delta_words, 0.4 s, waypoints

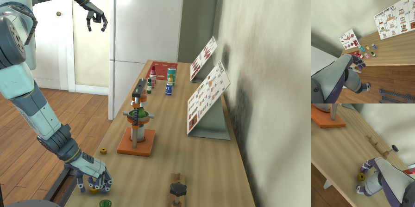R -157 619 777, 0 100 0, 99 0 15, 48, tips 15 15 124, 24 79 126, 6 79 125, -10 40 66, -21 39 59. L -293 254 1604, 0 100 1, -90 0 -43, 52, tips 15 -13 124, 24 -80 125, 7 -80 125, -10 -40 66, -21 -39 60. Base. Camera 636, 2 38 93, 100 -7 0

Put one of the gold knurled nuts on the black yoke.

R right 0 tipaway 0 close 15t500507500i500489500m500491500r500500499l501500499 L down 1 tipaway 0 open 1t500500500i500500500m500500500r500500500l500500500 B500500500
